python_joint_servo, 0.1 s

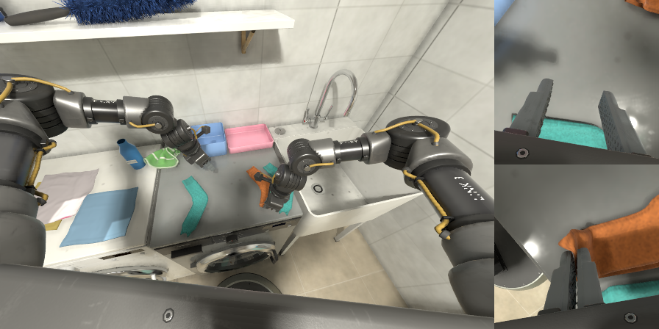R joints 84 16 -108 110 -58 -14 98, 432 -44 343, 2 26 -97, 99 -15 -1, 4. L joints 97 38 -113 107 -51 -7 110, 556 207 421, 23 -25 -94, -73 -69 0, 48. Torso joints 805. Base. Head 5 50. Camera 127 7 947, 64 6 -77, 9 -100 0
right.servo_j([1.462, 0.288, -1.892, 1.917, -1.007, -0.244, 1.704])
right.gripper.move(0.004)
left.servo_j([1.700, 0.664, -1.980, 1.861, -0.899, -0.115, 1.914])
left.gripper.move(0.048)
torso.move(0.805)
base.move(0.000, 0.000, 0.000)
head.move(0.089, 0.871)

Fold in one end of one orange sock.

right.servo_j([1.487, 0.299, -1.880, 1.811, -0.994, -0.030, 1.611])
right.gripper.move(0.000)
